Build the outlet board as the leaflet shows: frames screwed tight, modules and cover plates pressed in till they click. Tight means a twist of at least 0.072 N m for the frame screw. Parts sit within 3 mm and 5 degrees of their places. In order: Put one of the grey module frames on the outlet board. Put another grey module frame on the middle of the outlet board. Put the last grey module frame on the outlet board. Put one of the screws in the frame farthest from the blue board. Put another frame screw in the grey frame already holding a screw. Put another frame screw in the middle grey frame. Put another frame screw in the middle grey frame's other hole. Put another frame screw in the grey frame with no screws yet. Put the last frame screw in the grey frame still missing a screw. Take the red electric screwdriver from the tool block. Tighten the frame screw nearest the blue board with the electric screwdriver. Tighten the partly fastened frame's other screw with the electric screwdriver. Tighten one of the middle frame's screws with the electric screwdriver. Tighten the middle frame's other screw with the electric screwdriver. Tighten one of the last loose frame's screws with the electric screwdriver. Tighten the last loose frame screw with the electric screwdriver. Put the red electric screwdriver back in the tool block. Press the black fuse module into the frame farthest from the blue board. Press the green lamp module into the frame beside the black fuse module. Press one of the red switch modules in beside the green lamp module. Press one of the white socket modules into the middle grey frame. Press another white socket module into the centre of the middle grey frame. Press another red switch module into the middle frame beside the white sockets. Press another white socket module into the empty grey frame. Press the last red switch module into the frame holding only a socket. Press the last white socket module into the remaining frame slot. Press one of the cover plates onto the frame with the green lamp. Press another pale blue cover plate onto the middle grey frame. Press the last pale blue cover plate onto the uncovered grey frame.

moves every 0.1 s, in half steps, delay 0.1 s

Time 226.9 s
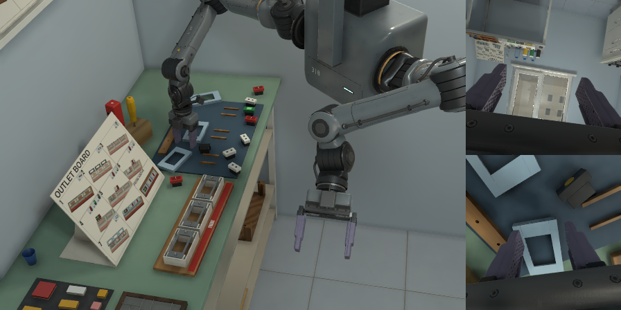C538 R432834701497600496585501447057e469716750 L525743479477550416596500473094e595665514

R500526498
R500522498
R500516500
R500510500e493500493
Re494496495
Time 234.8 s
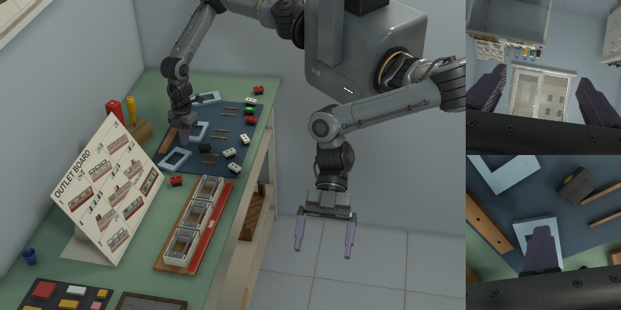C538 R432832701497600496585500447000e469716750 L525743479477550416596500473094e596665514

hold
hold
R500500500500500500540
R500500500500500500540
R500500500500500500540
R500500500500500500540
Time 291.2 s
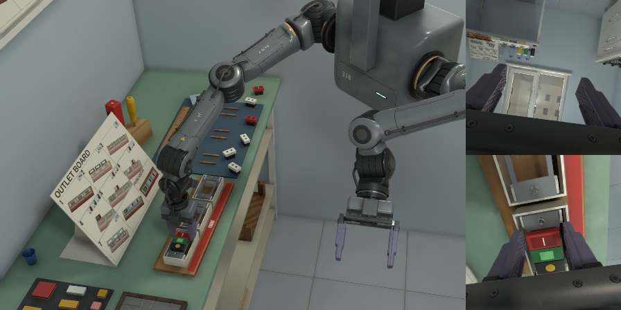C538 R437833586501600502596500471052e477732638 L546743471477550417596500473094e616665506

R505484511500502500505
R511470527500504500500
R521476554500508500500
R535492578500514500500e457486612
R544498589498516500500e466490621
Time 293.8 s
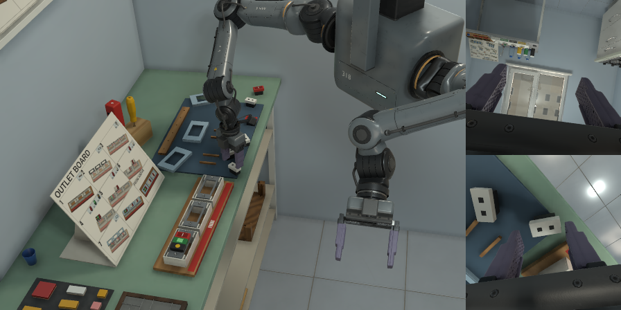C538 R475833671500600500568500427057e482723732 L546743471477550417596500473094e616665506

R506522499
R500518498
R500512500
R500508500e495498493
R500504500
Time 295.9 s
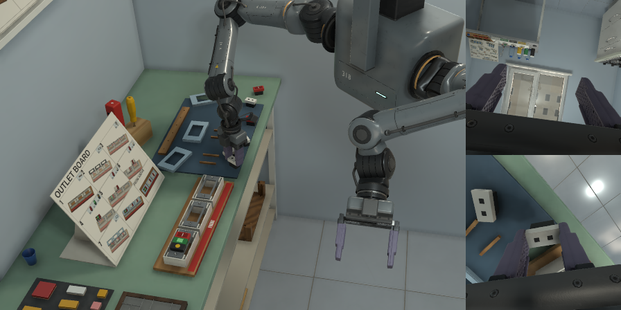C538 R476831670500600499569499427042e482721733 L546743471477550417596500473094e616665506

R500498500
hold
hold
R497480494
R490462483500498500500
R472466455500490500500
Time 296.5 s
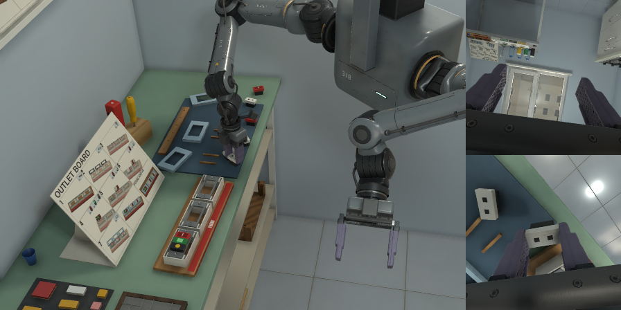C538 R476828670500600499569499427042e483720733 L546743471477550417596500473094e616665506

R461478428500482500500
R454492413502478500500
R453502411502478500500e449510409
R453502409500478500500
R453500411500478502500
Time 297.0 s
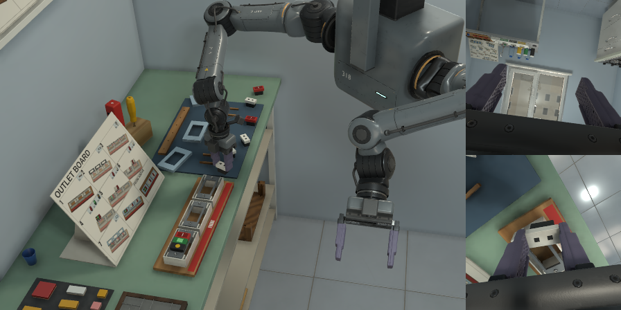C538 R466823651501600500580500439042e472722717 L546743471477550416596500473094e616665506

R454500415500478500500
R452500413500478500500
R453498411500480502500
R455498409500480502500
R456500415500480500500e493496411
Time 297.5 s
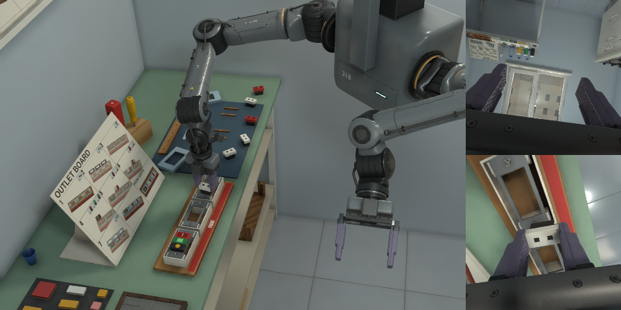C538 R454823629501600501590500456042e465725692 L546743471477550416596500473094e616665506

R459502426498480500500e496494417
R471510449498486502500
R485518472500494502500
R495514489
hold
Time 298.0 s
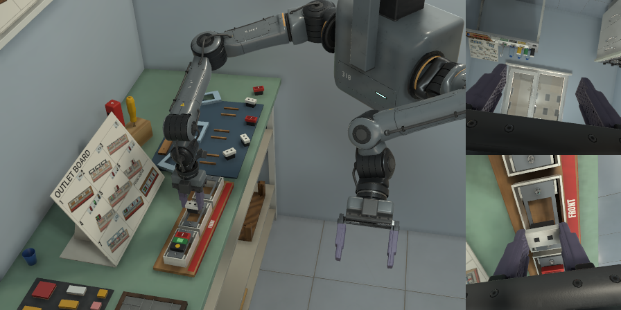C538 R444824610500600500596500471042e464725672 L546743471477550416596500473094e616665506

R500500500
hold
hold
hold
R499502490
R496504480
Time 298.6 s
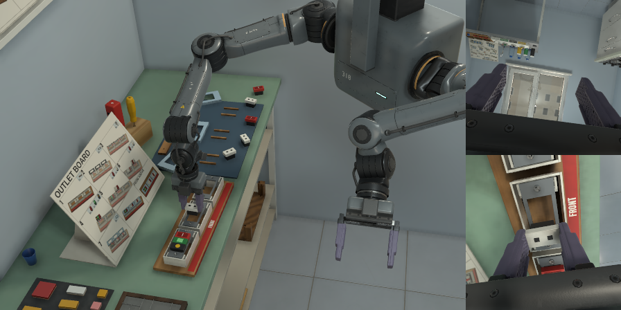C538 R443826609500600500596500471042e464726672 L546743471477550417596500473094e616665506

R496506481
R497510490
R498512496
R500512498
R500512500
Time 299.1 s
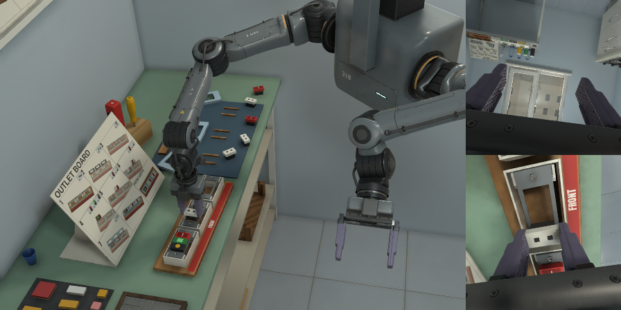C538 R443828605500600500596500471042e465727667 L546743471477550417596500473094e616665506

R500512502
R500512500
R500514500
R500518500
R502516500
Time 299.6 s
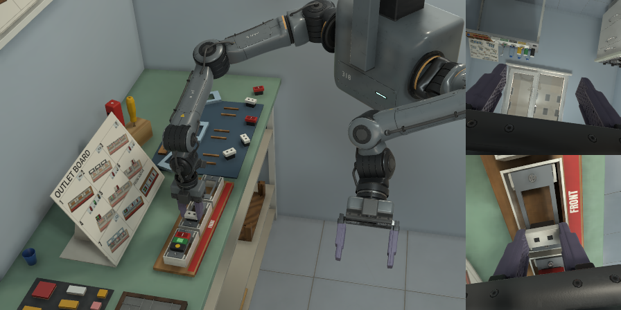C538 R443831605500600500596500471042e466729667 L546743471477550417596500473094e616665506

R502518500
R502520500
R504516500
hold
R502508500500500500500
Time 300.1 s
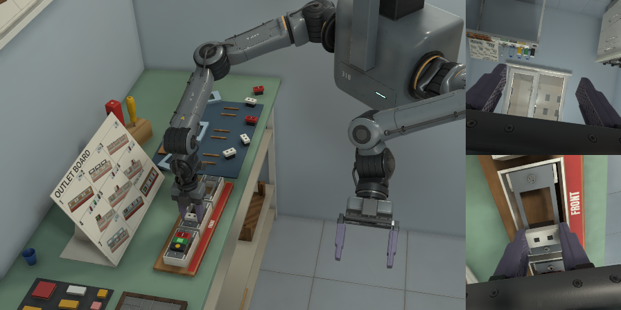C538 R443833605500600500596500471042e466730666 L546743471477550417596500473094e616665506

R500502500
hold
hold
R500502500500500500514
R500502500500500500510
hold
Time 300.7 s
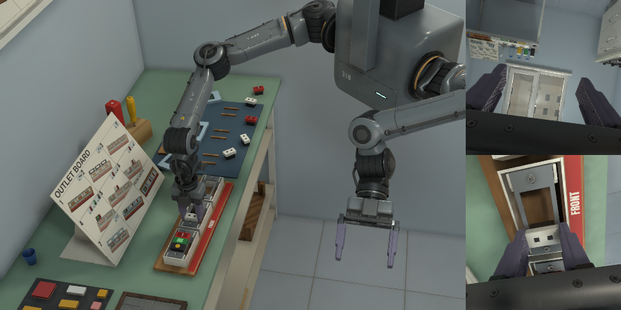C538 R443833605500600500596500471042e466730666 L546743471477550417596500473094e616665506

hold
R500500500
hold
hold
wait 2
R501482510500498500505
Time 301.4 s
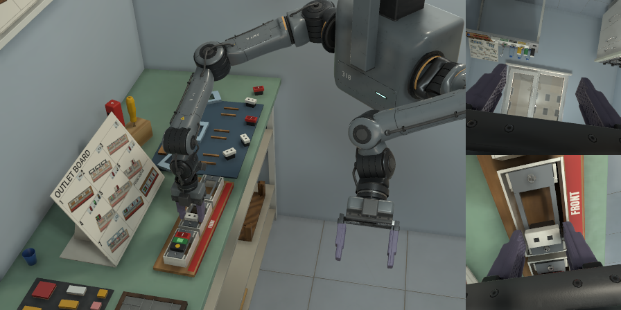C538 R443833605500600500596500471052e466730666 L546743471477550417596500473094e616665506

R501466526500494500500
R502472559500486500500
R506488585500478500500
R506498599500474500500e497482590
R504502601500474500500e503480591
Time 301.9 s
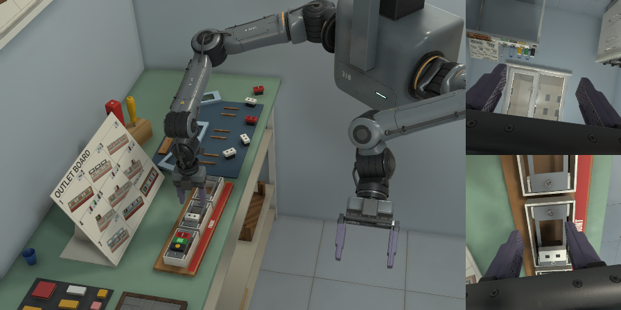C538 R444827620500600500599500483057e464726680 L546743471477550417596500473094e616665506

R506500601500476498500
R512500602500476498500
R520500600500474500500
R526502601500474500500
R533504598500474500500
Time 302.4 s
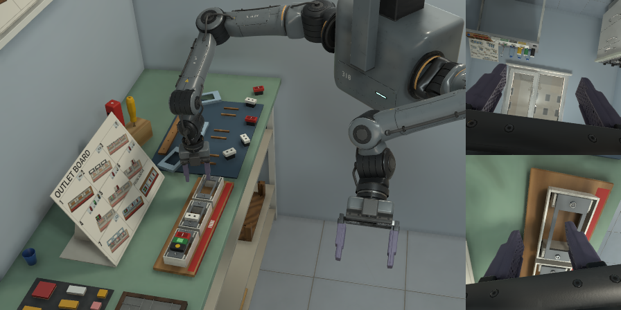C538 R447827648500600500600500508057e467722706 L546743471477550417596500473094e616665506

R539504596500474500500
R545504591500476500500
R551504589500476500500
R554502588500476500500
R556504586500476500500
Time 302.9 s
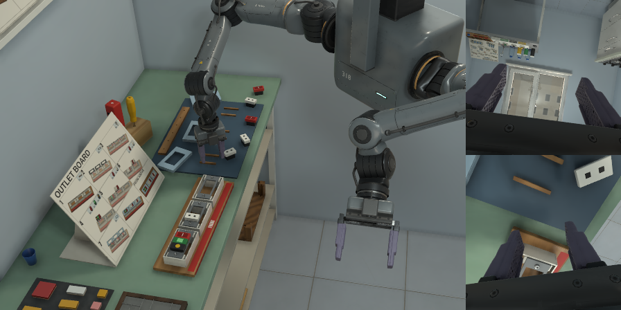C538 R458828672500600500595500530057e480719730 L546743471477550417596500473094e616665506

R552510580500476500500
R545516569500478498500
R530522545500486500500
R516526524
R505518509
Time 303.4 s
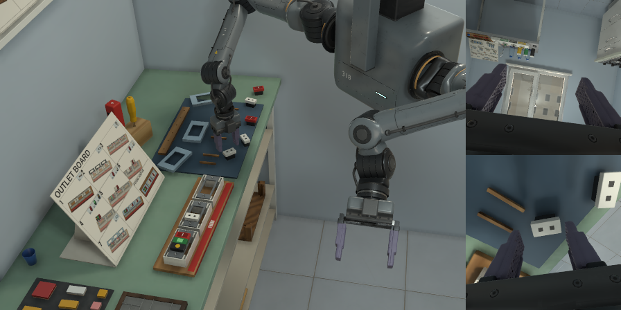C538 R470832692500600500587500549057e493715745 L546743471477550417596500473094e616665506

hold
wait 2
R500500500
hold
R500508500502500498500
R500516500
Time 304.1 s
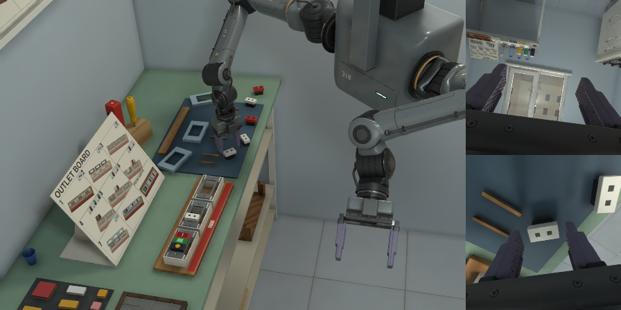C538 R471834693500600500587500549057e493716745 L546743471477550417596500473094e616665506

R500518500502498498500
R500514502
R500510500
R500508500
hold
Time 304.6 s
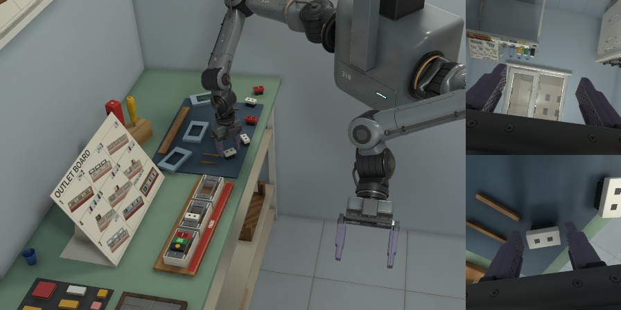C538 R471838693501600501587498550057e491717742 L546743471477550417596500473094e616665506

R498502500
R498502500500500500460
R500500500500500500460
R502500500500500500460
R500500500500500500460
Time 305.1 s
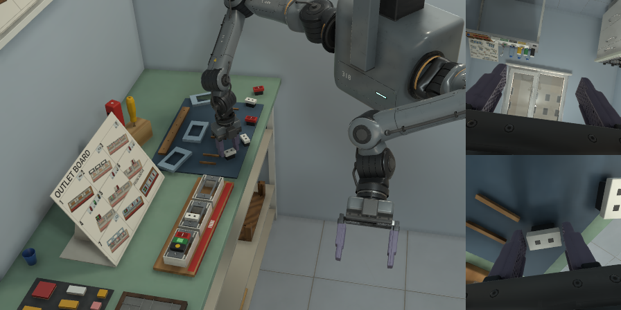C538 R471839693501600501587498550044e490718742 L546743471477550417596500473094e616665506

R500500500500500500490
R500500500500500500490
R500498500500500500490
R500492500
R500484500
R498472500
R498464498
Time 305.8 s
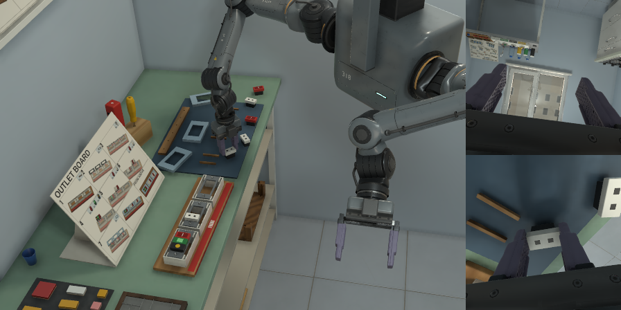C538 R471837693501600502587498550042e491717743 L546743471477550417596500473094e616665506

R498466500
R500474500
R500486500
hold
hold
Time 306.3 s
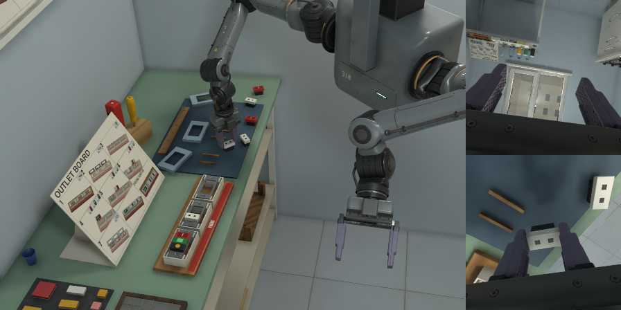C538 R470829693501600501587498549042e494715746 L546743471477550417596500473094e616665506

R497478492
R494460477500502500500
R485462448500514500500
R476474421500526500500e446508455
R471488405500528500500e430508431
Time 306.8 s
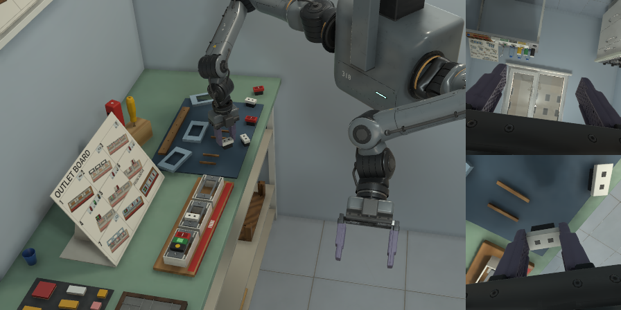C538 R469823687501600501589499545042e492715744 L546743471477550417596500473094e616665506

R470496401500528500500
R471502403500528500500
R471504405500528500500
R467504402500530502500
R466502400500530502500
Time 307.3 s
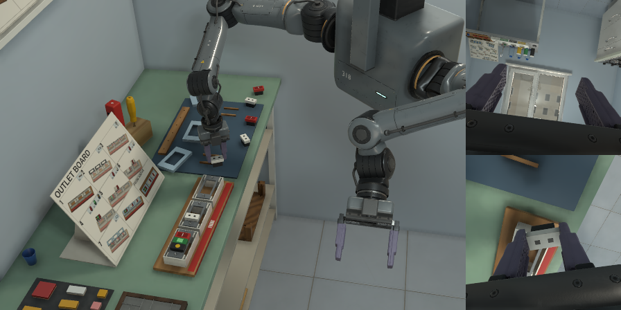C538 R461822660501600501598498519042e475718722 L546743471477550416596500473094e616665506

R464502398498528502500e461508404
R464502400498528500500
R464500400500528500500
R466502400500528502500
R469500403500528502500
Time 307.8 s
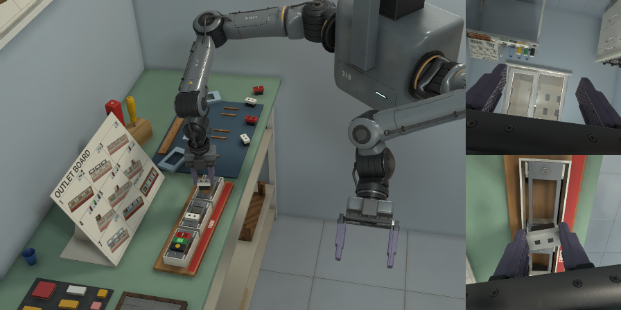C538 R451822632501600501600499491042e465721696 L546743471477550416596500473094e616665506

R472500413500526502500
R480508438500518502500
R489516467500508500500
R495514489
R498504498
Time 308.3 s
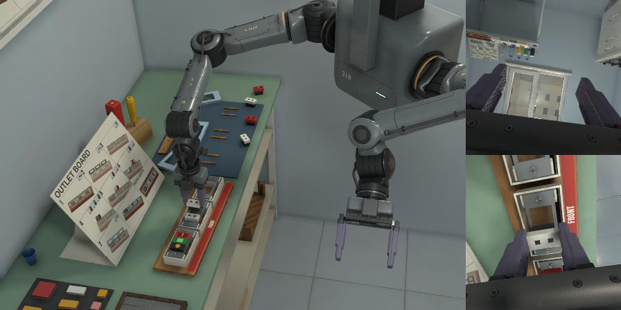C538 R445824612500600501596500472042e464725675 L546743471477550416596500473094e616665506

R500500500498500502500
hold
hold
R500502500500502498500
R500504500
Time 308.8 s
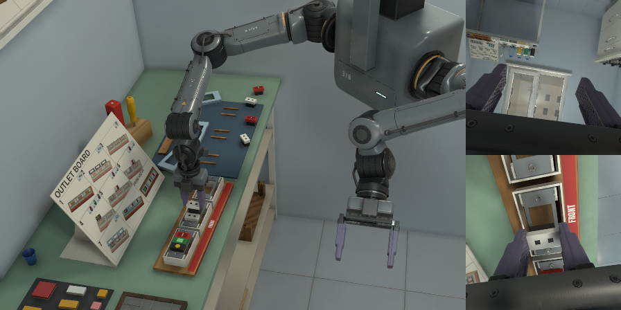C538 R445825612500600500596500472042e464725676 L546743471477550417596500473094e616665506

R500508498
R500514498
R500516500
R500514500
R500512500
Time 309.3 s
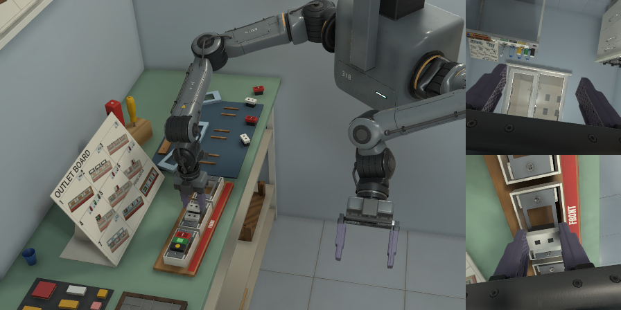C538 R445828611501600500596499471042e464727674 L546743471477550417596500473094e616665506

R500512500
R500512500e499500492
R500514498
R500514498
R500516498
